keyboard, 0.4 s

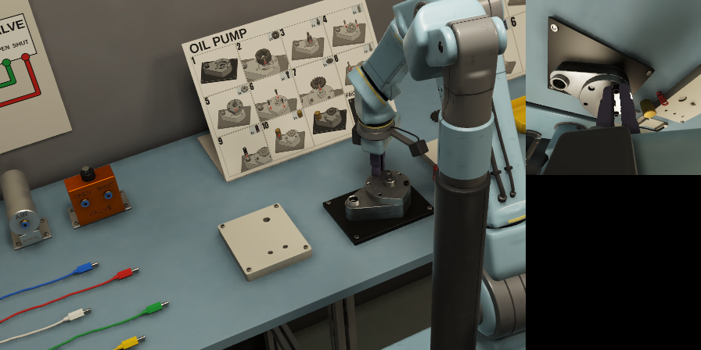R 113 898 1135, 0 100 1, 47 -1 88, 8. Camera 972, -7 61 79, 99 12 0

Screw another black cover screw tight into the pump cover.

> a2 w4 e49 x8
